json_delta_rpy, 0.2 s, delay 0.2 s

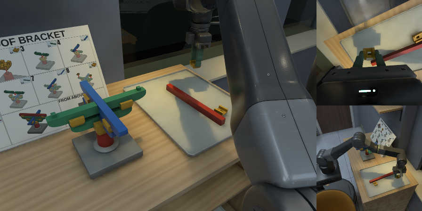R 671 -371 111, 0 0 -100, -96 29 0, 33. Base. Camera 49 217 488, 68 -46 -57, -55 -84 2

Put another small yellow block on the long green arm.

{"arm": {"position": {"x": -17.6, "y": 36.2, "z": 25.1}, "rotation": {"roll": 0.1, "pitch": 0.2, "yaw": 2.3}, "grip": 0.21}}
